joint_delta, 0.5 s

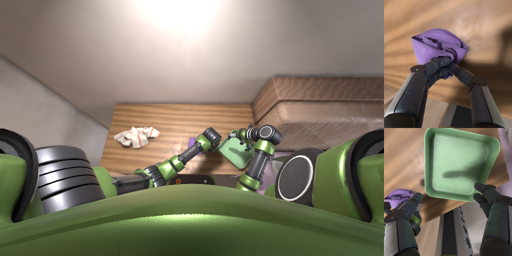R joints 27 -20 128 41 -101 103, 333 -270 932, 0 0 -100, -49 -87 0, 100, tips 0 -59 146, 12 57 147, -12 58 147. L joints -52 4 88 13 -84 120, 338 -73 822, 15 39 -91, -34 -84 -42, 0, tips 0 6 145, 12 -4 146, -12 -5 147. Torso joints 714. Base. Head 0 66. Camera 91 -1 1696, 41 0 -91, 0 -100 0

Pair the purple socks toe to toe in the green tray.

R500500500500500500501t500500500i500500500m500500500 L500511480500509498501t500478488i500517491m500518490 E500500
